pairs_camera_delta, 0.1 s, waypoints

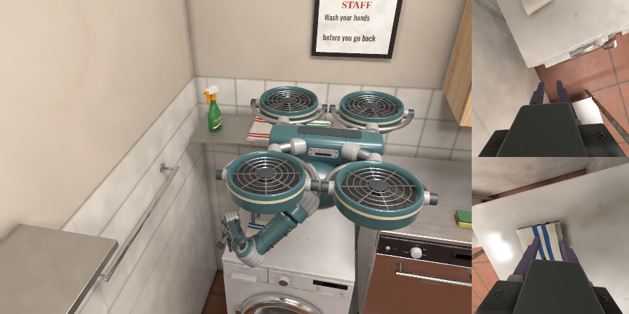R 100 306 1884, -2 88 47, 52 -40 76, 44. L -6 403 1609, 4 71 71, 85 35 -40, 24. Camera 2225, -5 -82 -56

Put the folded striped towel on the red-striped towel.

R: position x=+1 y=-1 z=+0 rotation rx=-0.6 ry=-0.3 rz=+0.1 | L: position x=+0 y=+0 z=+0 rotation rx=-0.5 ry=-0.6 rz=-0.4
